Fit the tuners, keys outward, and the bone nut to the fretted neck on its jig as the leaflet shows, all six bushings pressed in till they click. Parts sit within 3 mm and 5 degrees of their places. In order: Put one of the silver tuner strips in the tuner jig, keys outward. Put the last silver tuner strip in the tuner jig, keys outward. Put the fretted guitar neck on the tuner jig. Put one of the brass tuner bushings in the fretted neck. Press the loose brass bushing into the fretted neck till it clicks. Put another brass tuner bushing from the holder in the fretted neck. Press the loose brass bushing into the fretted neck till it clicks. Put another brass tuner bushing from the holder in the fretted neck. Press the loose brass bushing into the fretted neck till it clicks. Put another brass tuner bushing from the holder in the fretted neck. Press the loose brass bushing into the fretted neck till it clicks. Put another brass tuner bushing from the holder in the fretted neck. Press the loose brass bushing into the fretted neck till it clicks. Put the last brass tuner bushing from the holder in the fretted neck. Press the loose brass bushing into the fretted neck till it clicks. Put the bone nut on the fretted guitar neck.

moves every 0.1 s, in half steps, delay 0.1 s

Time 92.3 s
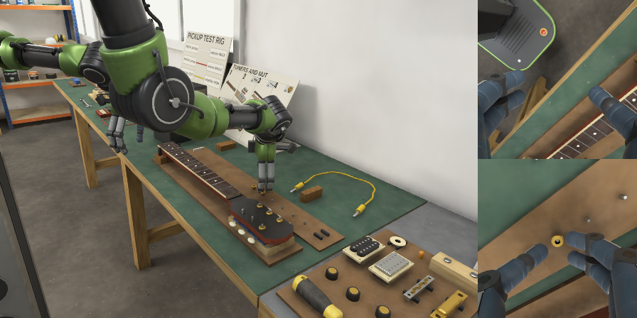C525 R521615460500600500508500400018t500482645i512517647m488517647e468533382 L429588469501600500535500594065t500542645i512459647m488459647e339518468

hold
hold
R500504500
R500510502
R499518502
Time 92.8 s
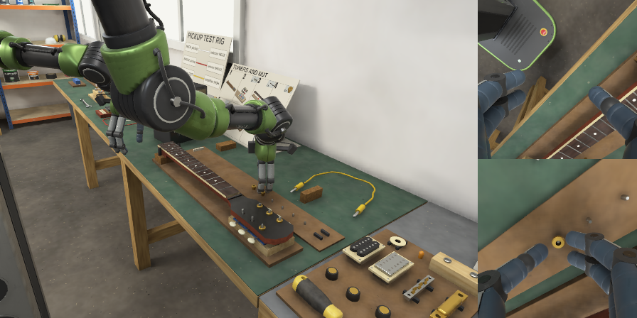C525 R521616461500600499508499400018t500482645i512517647m488517647e468532382 L429588469501600500535500594065t500542645i512459647m488459647e339518468

R498520500
R498518499
R500512498
hold
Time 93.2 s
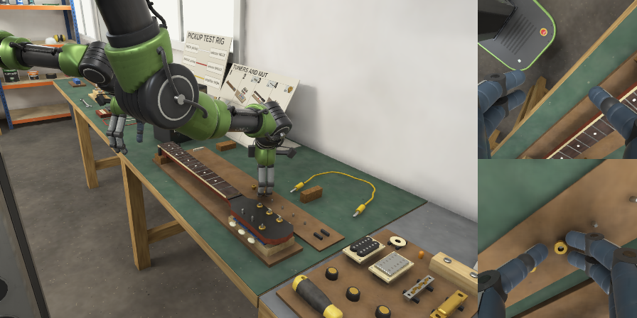C525 R521619461500600499508499400018t500482645i512517647m488517647e469532384 L429588469501600500535500594065t500542645i512459647m488459647e339518468

hold
R500500498
hold
Rt500499500i500501500
Rt500503500i500496500m500496500
Rt500504500i500495500m500495500
hold
